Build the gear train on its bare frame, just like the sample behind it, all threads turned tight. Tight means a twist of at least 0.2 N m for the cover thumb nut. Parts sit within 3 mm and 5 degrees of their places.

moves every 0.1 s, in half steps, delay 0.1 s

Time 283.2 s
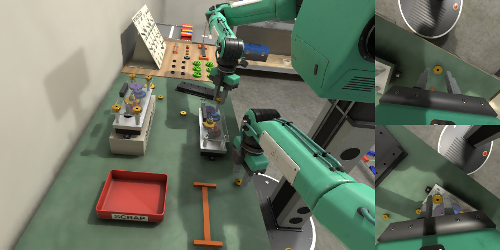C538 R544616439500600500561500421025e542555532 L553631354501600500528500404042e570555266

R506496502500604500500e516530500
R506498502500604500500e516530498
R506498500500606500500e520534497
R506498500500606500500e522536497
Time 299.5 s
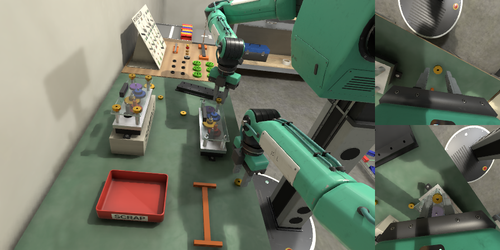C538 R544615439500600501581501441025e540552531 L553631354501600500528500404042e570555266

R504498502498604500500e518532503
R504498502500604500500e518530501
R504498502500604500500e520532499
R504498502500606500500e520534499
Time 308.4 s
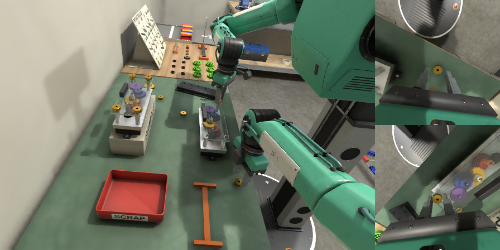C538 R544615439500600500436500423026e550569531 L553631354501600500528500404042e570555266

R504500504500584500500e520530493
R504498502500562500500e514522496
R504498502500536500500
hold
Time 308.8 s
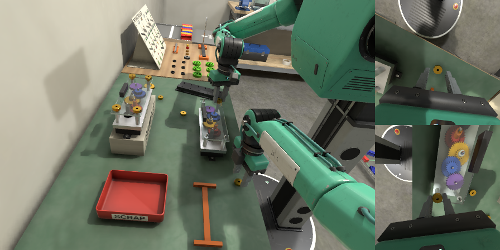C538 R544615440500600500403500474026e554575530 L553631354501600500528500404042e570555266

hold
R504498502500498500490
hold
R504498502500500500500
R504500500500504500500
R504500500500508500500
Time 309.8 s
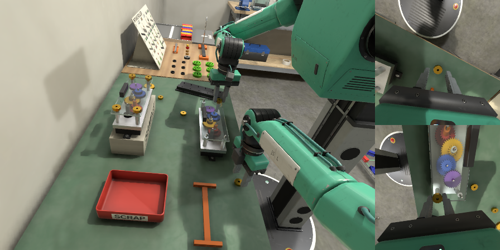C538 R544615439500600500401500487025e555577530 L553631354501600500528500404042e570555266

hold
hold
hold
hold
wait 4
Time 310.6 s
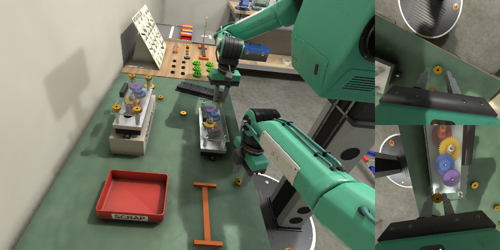C538 R544615440499600500400499492025e556577530 L553631354501600500528500404042e570555266

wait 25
R504500502500500498515
R504500502500500500511
hold
R502498500
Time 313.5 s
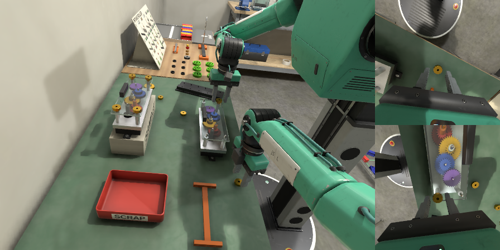C538 R544615440500600500400500492039e556577530 L553631354501600500528500404042e570555266

R500498500500484500500
R500498500500454500500
R502498500500424498500e478468507
R504500500500404498500e474460507
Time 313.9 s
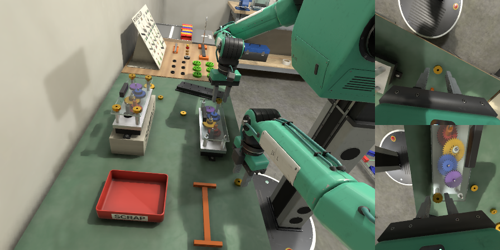C538 R544615440499600500401499483036e555576530 L553631354501600500528500404042e570555266

R502500500500398500500e474460507
R502500502500400500500
R502498502500420500500
R502498502500460500500
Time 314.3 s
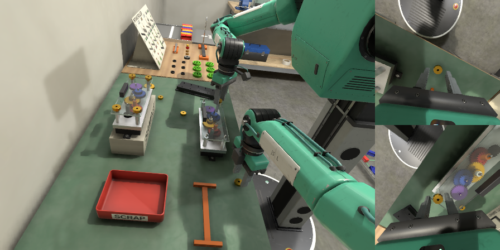C538 R544616440500600500442500419036e550568532 L553631354501600500528500404042e570555266

R502498500500488500500
hold
R502500500500500500464
hold
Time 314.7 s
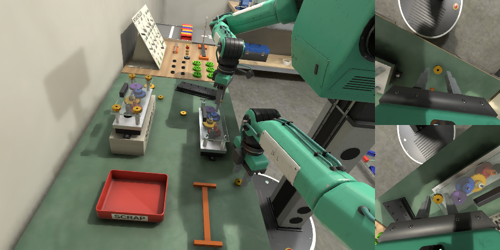C538 R544615440500600500458500409036e549566532 L553631354501600500528500404042e570555266

hold
hold
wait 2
R504498504500514500500
R504498504500540500500
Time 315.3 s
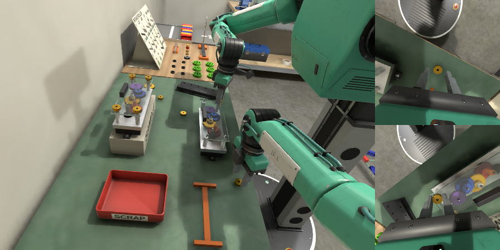C538 R544616439500600500458500409025e549566532 L553631354501600500528500404042e570555266

R502498504500570500500
R500498504500592500500e516528496
R502498504500586500500e514524496
R502498504500550500500e510514496
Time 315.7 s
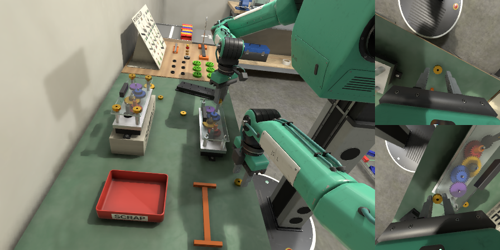C538 R544615439500600500419500442025e551571531 L553631354501600500528500404042e570555266

hold
hold
hold
R504498502502502500514
R504498502502502500511
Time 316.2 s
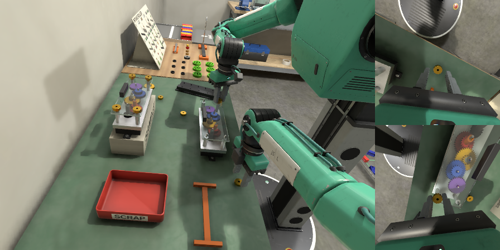C538 R544615439500600500412500453025e553573531 L553631354501600500528500404042e570555266

hold
hold
hold
hold
R502492500500494500500
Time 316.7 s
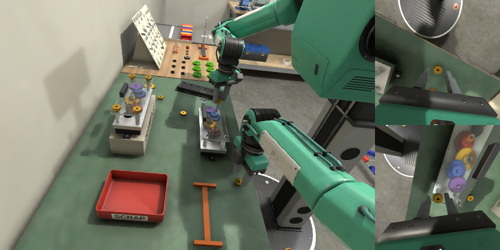C538 R544615439500600501411500454036e552573531 L553631354501600500528500404042e570555266

R502482500498486500500
R502472502498478500500
R500468502500474500500
R494466504500468500500
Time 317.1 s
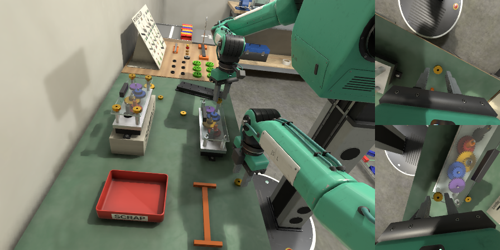C538 R544612439500600500416500446036e551571531 L553631354501600500528500404042e570555266

R490470508500464500504
R480480517500462500500
R473492521500462500500
R469498523500462500497
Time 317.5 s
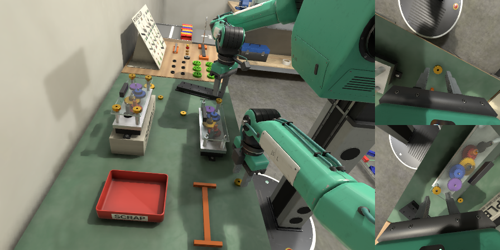C538 R541606441500600500432500426040e549565533 L553631354501600500528500404042e570555266

R467500525500462500500
R467498525500462500500
R467498527500464500500e503470522
R465498527500462500500
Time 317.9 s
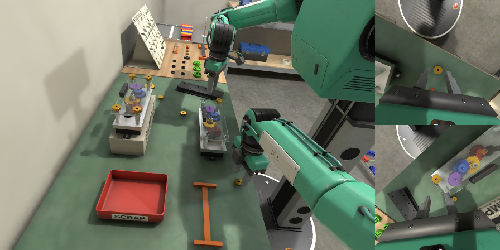C538 R534606446500600500456500410037e549560537 L553631354501600500528500404042e570555266

R465500525500462500500
R469502523500462500500
R471502525500462500506
R467502525500462502500
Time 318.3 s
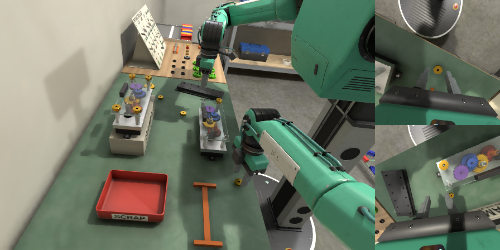C538 R526607451500600500482500402037e550555541 L553631354501600500528500404042e570555266

R465502525500464502500
R467502523500462500497
R467502523500462500500
R469502523500462500500
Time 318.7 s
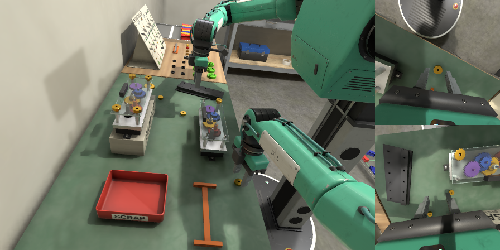C538 R519607456500600500511500401042e551552543 L553631355501600500528500404042e570555266

R471504521500462500500
R470506517500462502500
R470508513500464502500e494486498
R470506509500464500500
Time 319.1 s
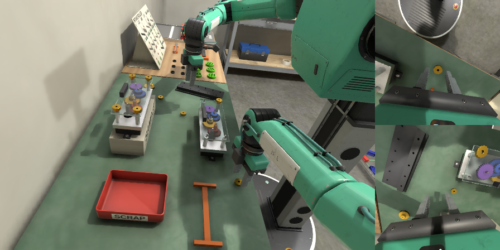C538 R512609461500600500538500408040e552550545 L553631355501600500528500404042e570555266

R470506507500462500504
R472510509500462500500
R472510511500462502497
R472510511500462502500
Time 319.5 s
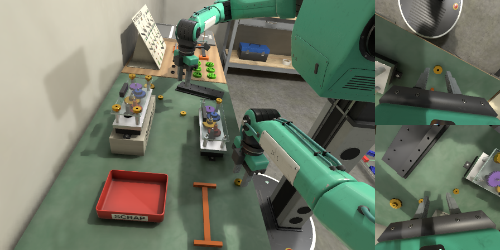C538 R505611462500600500562500422044e550548544 L553631354501600500528500404042e570555266

R472510511500462500500
R472508511500462500500
R472508509500462500500
R472510509500464502500
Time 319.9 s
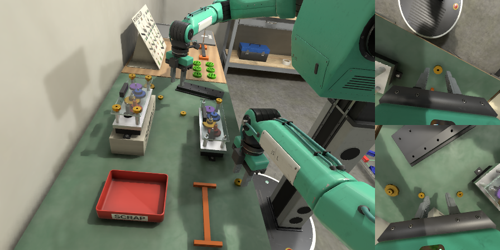C538 R499613465500600500582500442041e549548543 L553631355501600500528500404042e570555266

R472512509500464502500
R472512511500462500500
R470512511500462500500
R470510513500462502500
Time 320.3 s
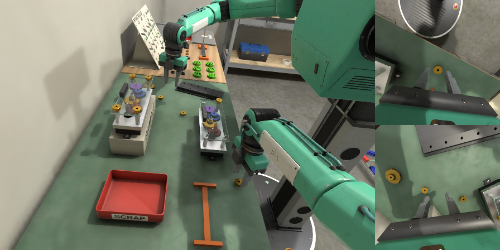C538 R492616466500600500594500467041e547547541 L553631355501600500528500404042e570555266

R472510511500462502504e488492490
R472510511500462500500
R472512511500464500500
R476520511500470502497
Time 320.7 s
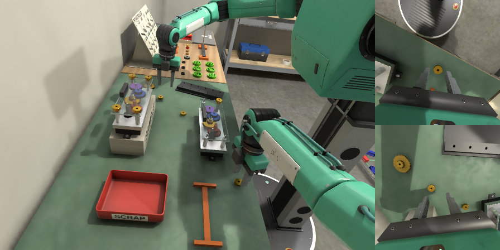C538 R486619469500600500600500495045e545546539 L553631355501600500528500404042e570555266

R482528509500478502500
R492534504500488500500
R500538502
R502534502
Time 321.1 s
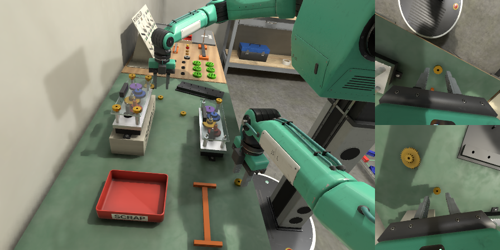C538 R481624470500600500599500512042e543548537 L553631355501600500528500404042e570555266

R504526502
R502514500
R502504500
hold
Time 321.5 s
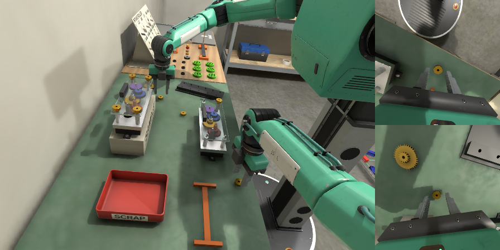C538 R481630470500600500599500512042e544551536 L553631355501600500528500404042e570555266

hold
hold
R502500500500504500500
R500502498500510500503
R500504496500516502500
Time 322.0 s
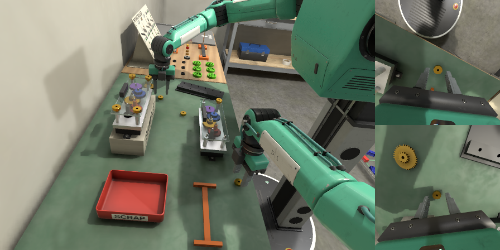C538 R481631470500600500600500510043e544551536 L553631355501600500528500404042e570555266

R498504496500520502492
R498506498500524500500
R498506498500524500500
R500510498500520500500
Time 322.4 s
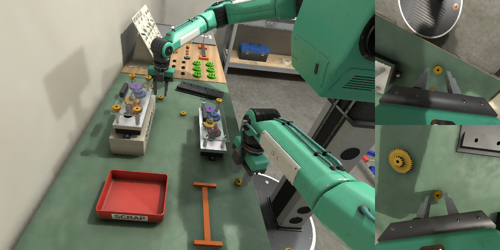C538 R481632470500600500600500496037e544553535 L553631354501600500528500404042e570555266

R500512500500514500500
R502514502
R502512502
R502510500
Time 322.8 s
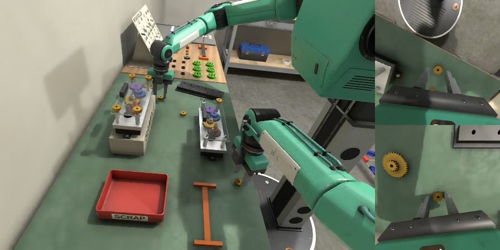C538 R481635470500600500599500486037e544555534 L553631354501600500528500404042e570555266

R502508500
R502506500
R502504502
hold
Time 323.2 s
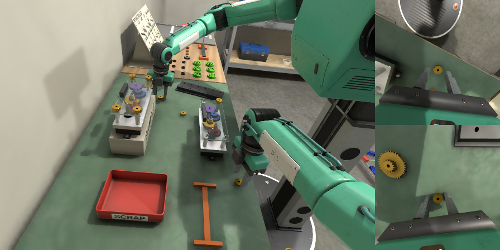C538 R481637470500600500599500486037e544556533 L553631355501600500528500404042e570555266

hold
hold
R502498500500500500463
hold
hold
